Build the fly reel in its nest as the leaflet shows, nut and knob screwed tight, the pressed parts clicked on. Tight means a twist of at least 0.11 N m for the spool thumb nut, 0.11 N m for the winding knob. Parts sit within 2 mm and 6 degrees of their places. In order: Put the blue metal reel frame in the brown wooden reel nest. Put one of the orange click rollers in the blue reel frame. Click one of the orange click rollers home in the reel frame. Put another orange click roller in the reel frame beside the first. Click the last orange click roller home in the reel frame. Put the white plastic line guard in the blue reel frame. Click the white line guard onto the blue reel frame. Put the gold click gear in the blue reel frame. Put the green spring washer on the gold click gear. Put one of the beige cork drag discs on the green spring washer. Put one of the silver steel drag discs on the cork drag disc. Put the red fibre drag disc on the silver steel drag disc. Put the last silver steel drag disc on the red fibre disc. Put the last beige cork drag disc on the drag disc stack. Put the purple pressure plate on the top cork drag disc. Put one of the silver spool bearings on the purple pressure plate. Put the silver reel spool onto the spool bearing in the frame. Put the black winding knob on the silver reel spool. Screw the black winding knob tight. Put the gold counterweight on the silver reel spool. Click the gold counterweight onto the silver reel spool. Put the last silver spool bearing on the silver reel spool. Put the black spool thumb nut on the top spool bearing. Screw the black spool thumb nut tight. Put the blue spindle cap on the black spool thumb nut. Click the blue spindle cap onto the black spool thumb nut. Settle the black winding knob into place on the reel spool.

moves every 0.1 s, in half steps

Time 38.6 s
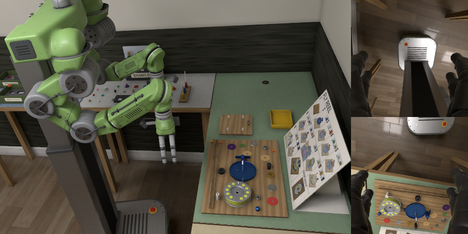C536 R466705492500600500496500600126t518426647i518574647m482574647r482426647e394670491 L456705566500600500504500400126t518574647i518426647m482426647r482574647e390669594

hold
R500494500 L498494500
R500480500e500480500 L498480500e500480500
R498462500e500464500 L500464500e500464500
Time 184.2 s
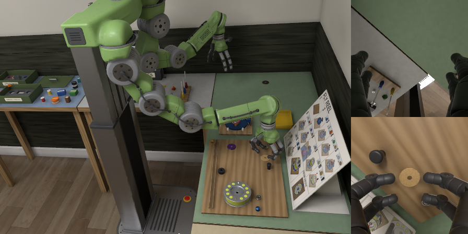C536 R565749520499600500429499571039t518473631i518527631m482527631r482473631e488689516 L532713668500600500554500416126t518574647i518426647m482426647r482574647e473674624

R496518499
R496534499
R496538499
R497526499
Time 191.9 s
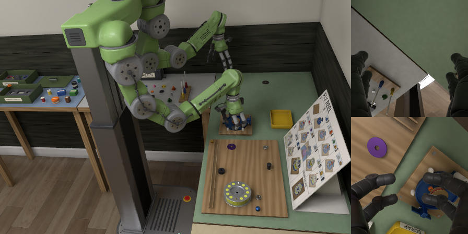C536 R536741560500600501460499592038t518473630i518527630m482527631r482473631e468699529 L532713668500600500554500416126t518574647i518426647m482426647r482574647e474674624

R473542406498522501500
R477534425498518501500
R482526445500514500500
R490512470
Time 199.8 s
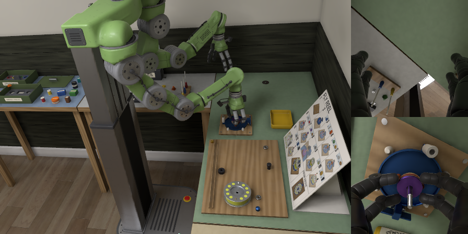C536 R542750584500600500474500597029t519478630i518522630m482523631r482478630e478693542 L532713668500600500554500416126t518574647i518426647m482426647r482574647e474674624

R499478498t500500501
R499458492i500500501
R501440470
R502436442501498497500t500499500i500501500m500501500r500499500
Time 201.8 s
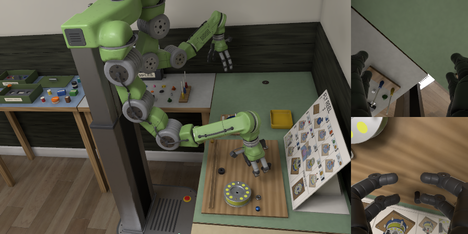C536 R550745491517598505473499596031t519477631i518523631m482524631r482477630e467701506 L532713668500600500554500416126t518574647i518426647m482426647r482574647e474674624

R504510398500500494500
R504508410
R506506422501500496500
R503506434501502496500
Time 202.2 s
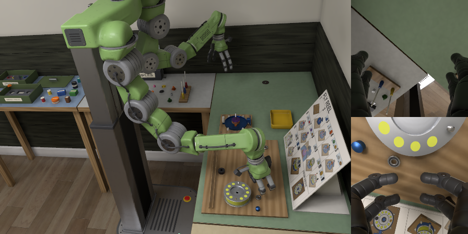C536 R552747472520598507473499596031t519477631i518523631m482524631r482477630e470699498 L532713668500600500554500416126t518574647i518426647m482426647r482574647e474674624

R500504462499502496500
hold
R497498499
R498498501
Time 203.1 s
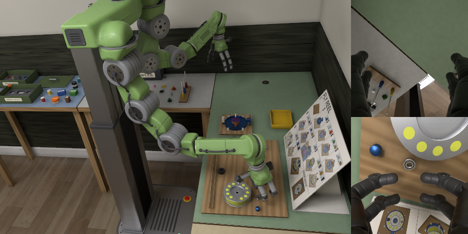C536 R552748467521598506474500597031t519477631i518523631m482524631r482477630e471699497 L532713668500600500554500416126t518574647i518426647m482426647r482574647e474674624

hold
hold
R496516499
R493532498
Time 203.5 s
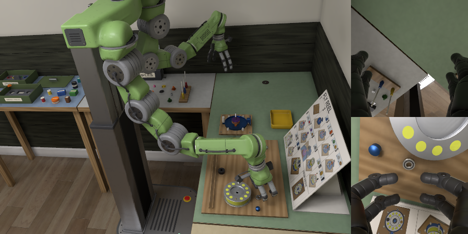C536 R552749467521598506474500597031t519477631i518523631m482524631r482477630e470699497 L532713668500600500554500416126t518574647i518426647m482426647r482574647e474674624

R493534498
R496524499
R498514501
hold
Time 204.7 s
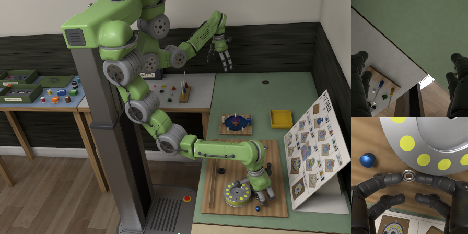C536 R552755467521598506474500597016t519483631i518515631m482515631r482486630e469700497 L532713668500600500554500416126t518574647i518426647m482426647r482574647e474674624

Rt500499500i500499500m500495500r500505500
Ri500500499m500495500r500505500
Rm500495500r500505500
Rm500495500r500505500
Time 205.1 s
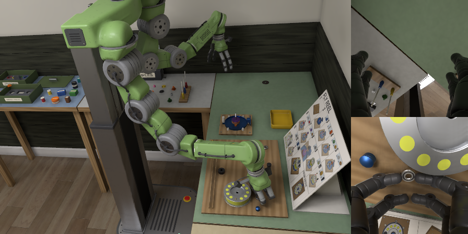C536 R552755467521598506474500597017t519482631i518515630m482510631r482491631e469700497 L532713668500600500554500416126t518574647i518426647m482426647r482574647e474674624

Rm500495500r500505500
Rt500504499i500497499m500497498r500502499
Rt500507498i500492497m500494496r500506496
Rt500502500i500500501m500499499r500501499
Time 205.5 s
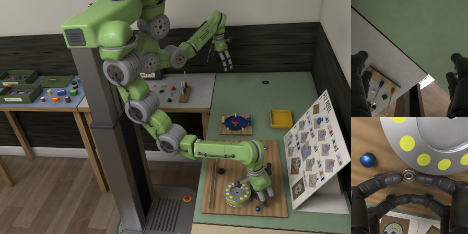C536 R552755467521598506474500597015t519484631i518515631m482506630r482494630e469700497 L532713668500600500554500416126t518574647i518426647m482426647r482574647e474674624

Rt500504499i500495498m500495498r500505498
Rt500506497i500491495m500492496r500508496
Rt500508496i500488494m500489494r500511494
hold
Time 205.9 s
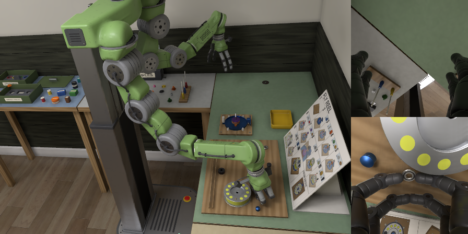C536 R552755467521598506474500597015t519484631i518515631m482506630r482494630e469700497 L532713668500600500554500416126t518574647i518426647m482426647r482574647e474674624

Rm500489494r500511494
hold
Rt500508495i500488493
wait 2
R499492503
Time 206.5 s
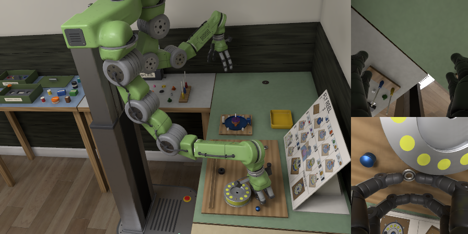C536 R552755467521598506474500597015t519484631i518515631m482506631r482494630e469700497 L532713668500600500554500416126t518574647i518426647m482426647r482574647e474674624

R497484509
R498482532
R495486556
R495486575
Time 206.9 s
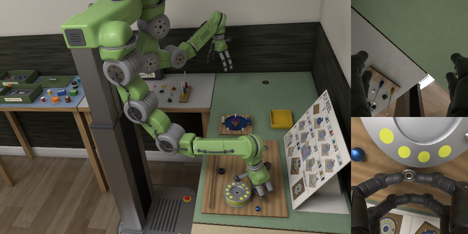C536 R551752473521598506474500597015t519484631i518515631m482506631r482494630e468701500 L532713668500600500554500416126t518574647i518426647m482426647r482574647e474674624

R495484588
R495482601
R494482609
R494482614
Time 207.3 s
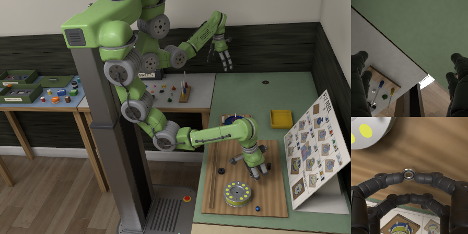C536 R551749494521598505474500597014t519485631i518515631m482506631r482494630e463703507 L532713668500600500554500416126t518574647i518426647m482426647r482574647e474674624

R494482614
R494482616
R494482616
R494482614
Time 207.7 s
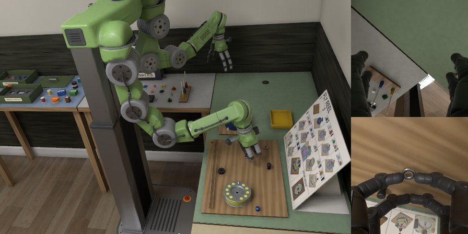C536 R549745518521598505474501597014t519485631i518515631m482506631r482494630e461704514 L532713668500600500554500416126t518574647i518426647m482426647r482574647e474674624

R494480614
R494480614
R494480614
R494482614
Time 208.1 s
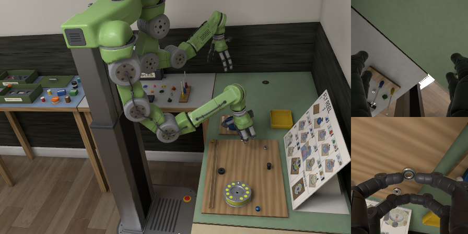C536 R549742540521598505474501597014t519485631i518515631m482506631r482494630e463702521 L532713668500600500554500416126t518574647i518426647m482426647r482574647e474674624

R494480614
R494482614
R493480612
R494482601
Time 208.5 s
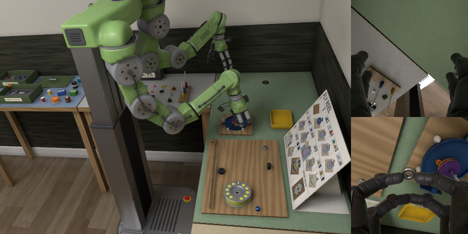C536 R547738567521598505474501597014t519485631i518515631m482506631r482494630e468699530 L532713668500600500554500416126t518574647i518426647m482426647r482574647e474674624

R495484588
R495486575
R495488563
R496492537500498500500
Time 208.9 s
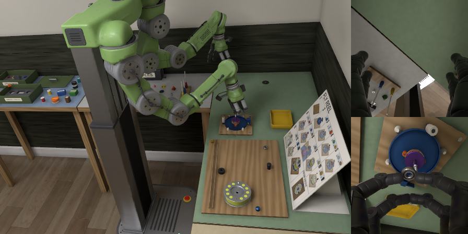C536 R547735584521598505474500597014t519485631i518515631m482506631r482494630e472695539 L532713668500600500554500416126t518574647i518426647m482426647r482574647e474674624

hold
hold
R499498496502500499500
hold
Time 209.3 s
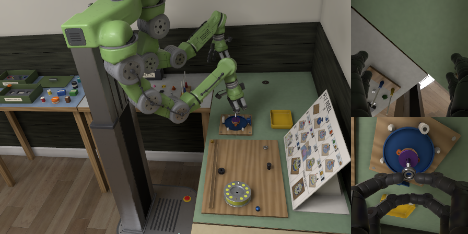C536 R547735586521598505473500596014t519485631i518515631m482506631r482494630e472695540 L532713668500600500554500416126t518574647i518426647m482426647r482574647e474674624

hold
R500502500501500497500
R504506499502500493500
R501512497
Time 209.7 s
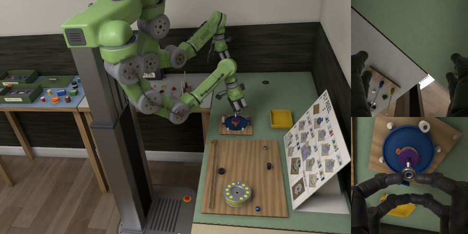C536 R547735586523597506474500596014t519485631i518515631m482506631r482495630e472695539 L532713668500600500554500416126t518574647i518426647m482426647r482574647e474674624

R499518496
R497520497
R497520499
R497526499
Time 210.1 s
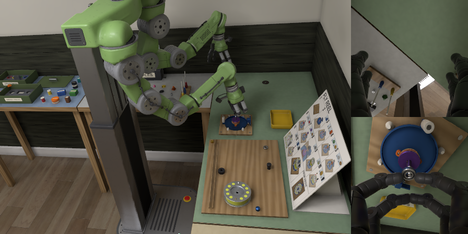C536 R548739585524597506474500596014t519485631i518515631m482506631r482494630e471697539 L532713668500600500554500416126t518574647i518426647m482426647r482574647e474674624

R497534499
R497530499
R497522499
R497512499
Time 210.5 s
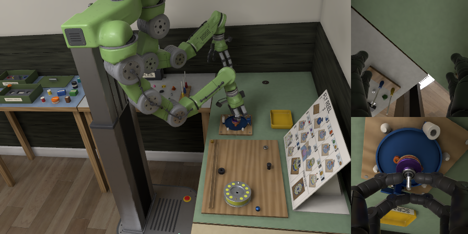C536 R547746586524597506474500596014t519485631i518515631m482506631r482495630e470698538 L532713668500600500554500416126t518574647i518426647m482426647r482574647e474674624

Rt499508496i501488494m500488493
hold
hold
Rt500504498i501494497m500494497r500506497
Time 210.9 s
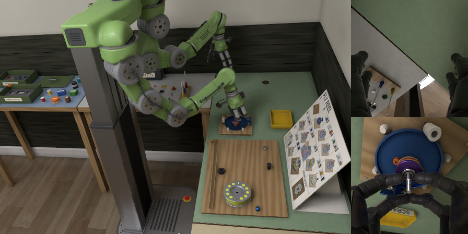C536 R547746586524597506474500596014t518485631i518515631m482506631r482494631e470698538 L532713668500600500554500416126t518574647i518426647m482426647r482574647e474674624

Rt501500500i500499500m500499500r500501500
Rt500499500i500501500m500501500r500499500
Rt500498500i500502500m500502500r500498500
Rt500497500i500503500m500502499r500498499
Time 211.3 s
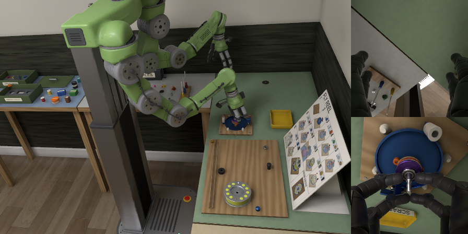C536 R547746586524597506474500596015t518484631i518515631m482507632r482493631e470698538 L533713668500600500554500416126t518574647i518426647m482426647r482574647e474674624

Rt500495499i500506500m500509499r500491499
Ri500506500m500512500r500488500
Rt500499500i500503500m500510500
Ri500499500
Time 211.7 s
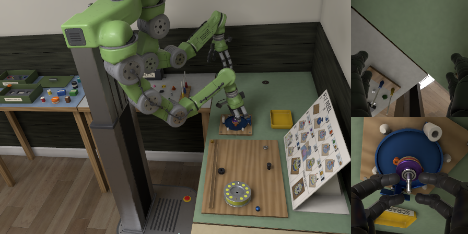C536 R547746586524597506474500596026t518479630i518521631m482518631r482482631e470698538 L532713668500600500554500416126t518574647i518426647m482426647r482574647e474674624

Ri500499500
Ri500499500
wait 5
R499498496
hold
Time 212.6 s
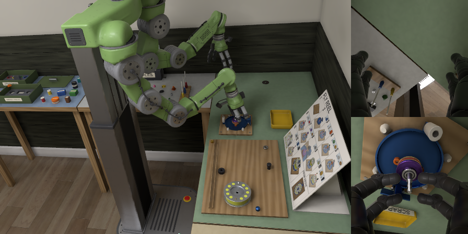C536 R548746585524597506474500596024t518480631i518520631m482520631r482480631e470698538 L532713668500600500554500416126t518574647i518426647m482426647r482574647e474674624

R497498497
hold
R497498499
R497494499
R497478497
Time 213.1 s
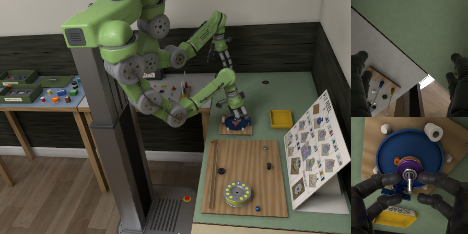C536 R547746585524597506474500596024t518480631i518520631m482520631r482480631e470698538 L532713668500600500554500416126t518574647i518426647m482426647r482574647e474674624

R497458491
R494440470
R490432444499500503500t500498500i500502500m500503500r500497500
R484452415498500507500t500492500i500508500m500508500r500492500
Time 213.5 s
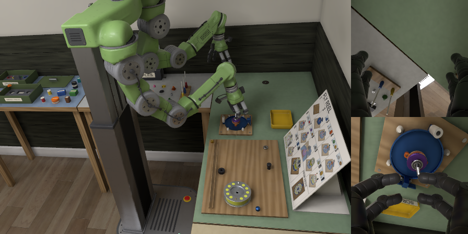C536 R546735579524597506473500596025t518480631i518520631m482520631r482480631e469697536 L533713668500600500554500416126t518574647i518426647m482426647r482574647e474674624

R481480397498500507500t500487502i500513502m500513502r500487502
R479500387497500509500t500486507i500516509m500516509r500483509
R479508385t500484514i500517515m500517515r500483515
R479510385496502508500t500483512i500518512m500518512r500482512
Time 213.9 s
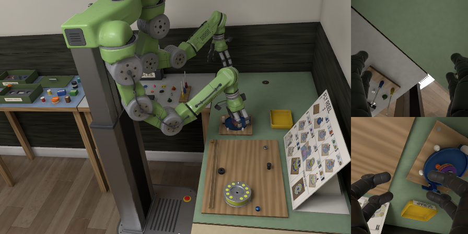C536 R543733557519598506473500596060t518462639i518538640m482538640r482461640e464700526 L532713668500600500554500416126t518574647i518426647m482426647r482574647e474674624

R479510385497502509500t500483507i500516506m500516506r500484506
R481508384497500509500t500483503i500517502m500517502r500483502
R479508385496500508500t500483500i500517500m500518500r500483500
R479508385496500508500t500488500i500512500
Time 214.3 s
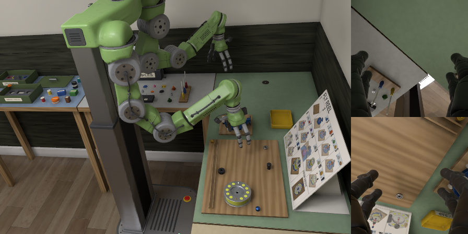C536 R538735534514599504474499596104t518440647i518560647m482560647r482440647e459701518 L532713668500600500554500416126t518574647i518426647m482426647r482574647e474674624

R479508385496500508500t500493500m500506500
R478510383496500508500t500497500m500502500
R479510385496502508500i500501500
R479510385496502508500t500501499
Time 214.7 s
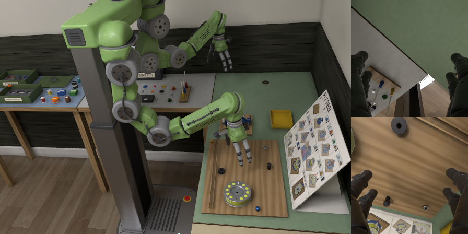C536 R535736513509600503474499596118t518433647i518566646m482567646r482434646e457701513 L532713668500600500554500416126t518574647i518426647m482426647r482574647e474674624

R479510385498500507500t500501500
R479508385498500507500
R479508385496500508500
R480510389496500506500
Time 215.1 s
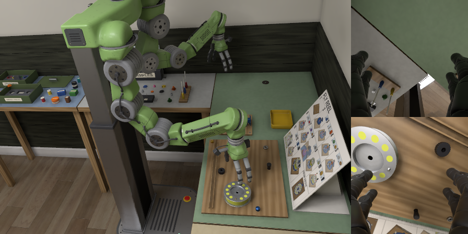C536 R530739486503600503474498597117t518434647i518567646m482567646r482434646e458699507 L532713668500600500554500416126t518574647i518426647m482426647r482574647e474674624

R481516397496500506500
R485522423
R488524451497500503500
R492516477
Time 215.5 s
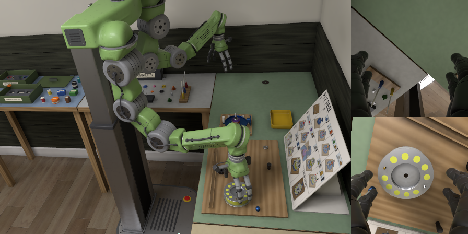C536 R527743470500600501474499597117t518434647i518567646m482567646r482434646e460699502 L532713668500600500554500416126t518574647i518426647m482426647r482574647e474674624

hold
R498500501
hold
hold
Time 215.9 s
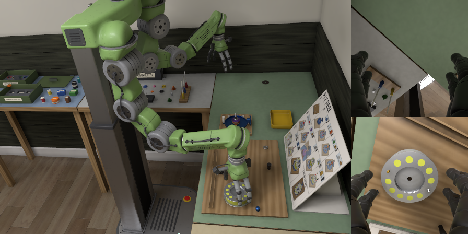C536 R527744469500600500474500597117t518434647i518567646m482567646r482434646e460699502 L532713668500600500554500416126t518574647i518426647m482426647r482574647e474674624

hold
hold
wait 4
R500516500
R500532500
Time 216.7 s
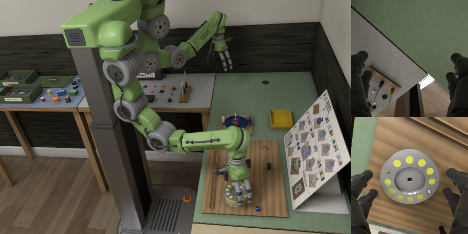C536 R527746469500600500474500597117t518434647i518567646m482567646r482434646e460700502 L532713668500600500554500416126t518574647i518426647m482426647r482574647e474674624

R498534501
R498526501500502500500
R498514501
R498504501
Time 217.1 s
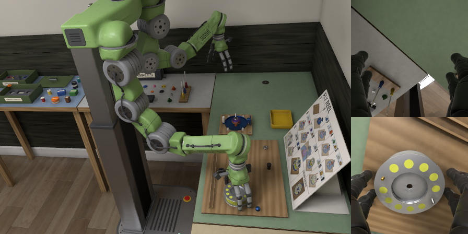C536 R527751469500600500475500597117t518434647i518567646m482567646r482434646e459701502 L532713668500600500554500416126t518574647i518426647m482426647r482574647e474674624

hold
Rt500502500i500496500m500497500r500503500
Rt500505500i500494500m500495500r500506500
Ri500494500m500495500
Ri500494500m500495500r500505500
Rt500502500i500494500m500495500r500505500
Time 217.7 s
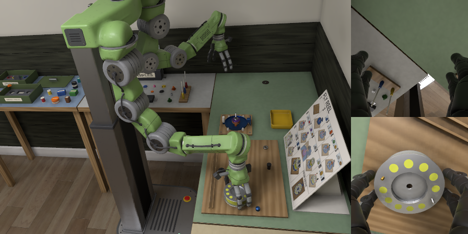C536 R527751469500600500475500597105t518439647i518560646m482561646r482440646e459701502 L532713668500600500554500416126t518574647i518426647m482426647r482574647e474674624

Rt500502500i500494500m500495500r500506500
Rt500503500i500494500m500495500r500506500
Rt500503499i500494500m500495500r500506500
Rt500504499i500494500m500495500r500506500
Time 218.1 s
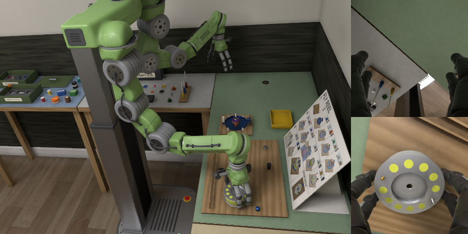C536 R527751469500600500475500597094t518442647i518552646m482555646r482447646e459701502 L532713668500600500554500416126t518574647i518426647m482426647r482574647e474674624

Rt500504500i500494500m500494500r500506500
Rt500504500i500494500m500494500r500506500
Rt500505500i500499500m500494500r500506500
Rt500505500m500494500r500501500
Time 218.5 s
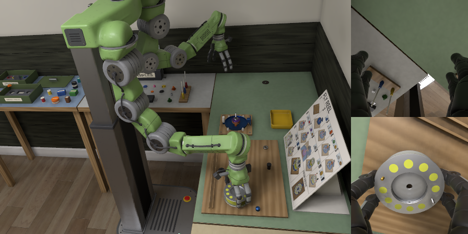C536 R527751469500600500475500597086t518447646i518549646m482548646r482452646e459701502 L532713668500600500554500416126t518574647i518426647m482426647r482574647e474674624

Rt500501500i500498500m500499500r500501500
Rt500510501i500482500m500484500r500516500
Rt500521499i500467496m500470496r500531496
Rt500529497i500458491m500459491r500541491
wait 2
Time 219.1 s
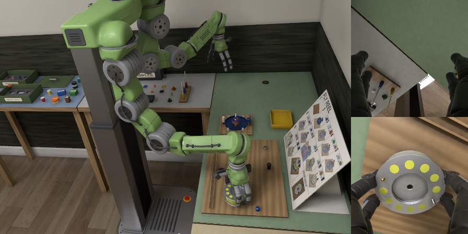C536 R527751469500600500475500597079t519451646i518546646m482546646r482455646e459701502 L532713668500600500554500416126t518574647i518426647m482426647r482574647e474674624

R498490501500498500500i500460492
R499484504500496500500
R501484515500488500500
R501488523500480500500
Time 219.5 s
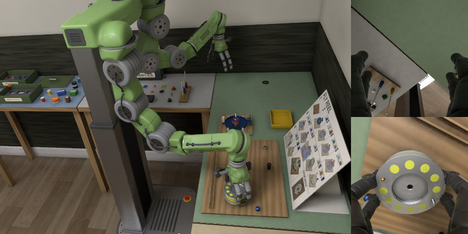C536 R528749470500600500473500596079t519451646i518546646m482546646r482455646e459701503 L532713668500600500554500416126t518574647i518426647m482426647r482574647e474674624

R501492529500478500500
R501492529500476500500
R501494529500476500500
R504492530500476500500
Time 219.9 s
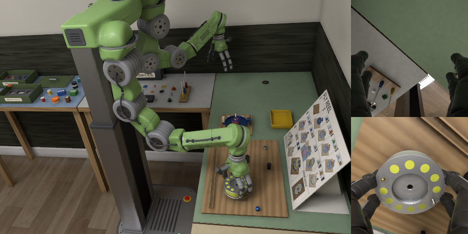C536 R528748476499600500457500590079t519451646i518546646m482546646r482455646e458700505 L532713668500600500554500416126t518574647i518426647m482426647r482574647e474674624

R503490535500472500500
R502490539502468499500
R504490543502464499500
R505490547500462500500
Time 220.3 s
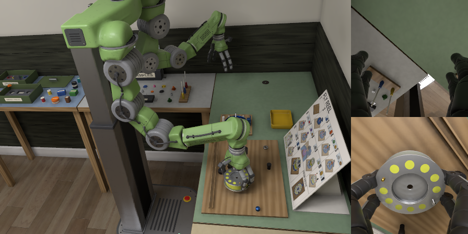C536 R529746485500600500436500577079t519451646i518546646m482546646r482455646e458700507 L532713668500600500554500416126t518574647i518426647m482426647r482574647e474674624

R504490549500460500500
R506490549502460499500
R506488549502460499500
R504488549500460500500
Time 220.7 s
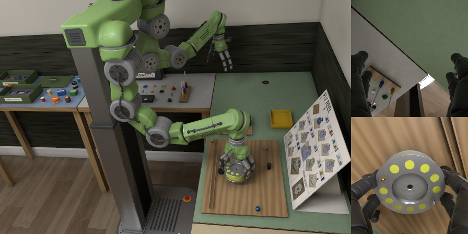C536 R531744495500600500416500555079t519451646i518546646m482546646r482455646e457699510 L532713668500600500554500416126t518574647i518426647m482426647r482574647e474674624

R506488549500460500500
R506490549502460499500
R506490549502460499500
R504490549502460499500
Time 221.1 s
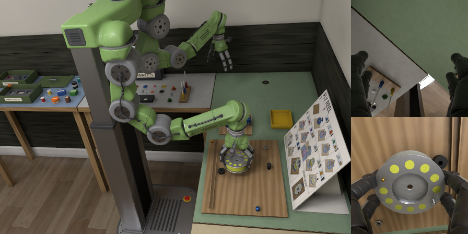C536 R532742506500600500404500528079t519451646i518546646m482546646r482455646e458698512 L532713668500600500554500416126t518574647i518426647m482426647r482574647e474674624

R504488549500460500500
R504488549500462500500
R505488547502462499500
R505488547502460499500
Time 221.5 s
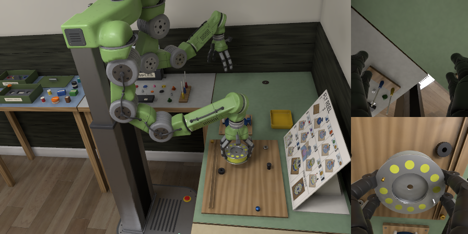C536 R534740516500600500400500500079t519451646i518546646m482546646r482455646e459696514 L532713668500600500554500416126t518574647i518426647m482426647r482574647e474674624

R506488549502460499500
R506488549502460499500
R506488549502460499500
R504488549500460500500
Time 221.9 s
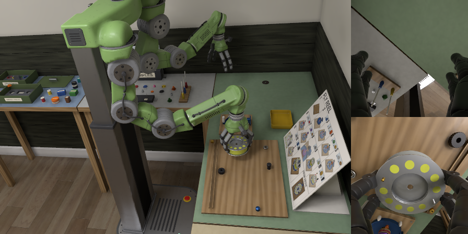C536 R535738527500600500404500470079t519451646i518546646m482546646r482455646e461694517 L532713668500600500554500416126t518574647i518426647m482426647r482574647e474674624

R503490547500460500500
R505490547502460499500
R506488549502460499500
R506488549502460499500
